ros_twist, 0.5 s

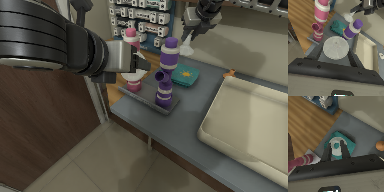R 604 -334 201, 58 -4 -82, -7 -100 0, 26. L 411 -67 221, 57 -59 -57, -60 -77 21, 75. Base. Head -15 43. Camera 118 -22 393, 71 -19 -68, -26 -97 0

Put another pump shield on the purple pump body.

right_twist: {linear: {x: 0.002, y: 0.003, z: 0.000}, angular: {x: 0.00, y: 0.00, z: 0.00}}
right_gripper: {position: 0.000}
left_twist: {linear: {x: 0.000, y: 0.001, z: 0.000}, angular: {x: 0.00, y: 0.00, z: 0.00}}
left_gripper: {position: 0.065}
cmd_vel: {linear: {x: -0.065, y: 0.003}, angular: {z: -0.124}}
head: {pan: 0.00, tilt: 0.00}
